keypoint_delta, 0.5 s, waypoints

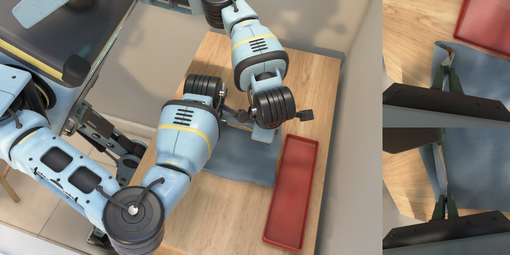R 65 734 599, 21 89 40, -25 44 -86, 7. L 174 730 562, 6 90 44, -26 44 -86, 14. Base. Camera 771, -1 79 61, 100 1 0

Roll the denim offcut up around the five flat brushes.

R500500500507488523493512477 L500500500495509482505491517
